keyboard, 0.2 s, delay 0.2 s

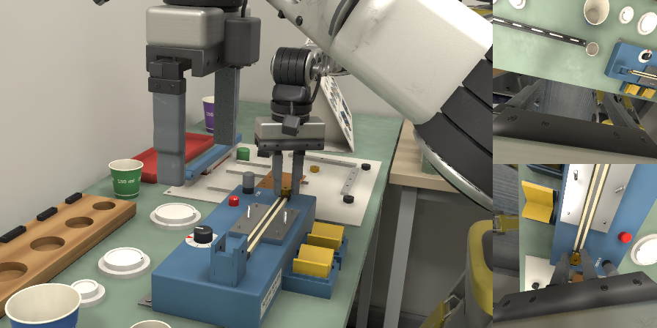R 84 355 934, 1 100 0, -99 1 -16, 21. L -33 149 477, 0 100 0, 31 0 95, 110. Base. Camera 1261, 1 32 95, 100 -4 0

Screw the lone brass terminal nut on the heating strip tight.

R> a1 w1 e15 x3
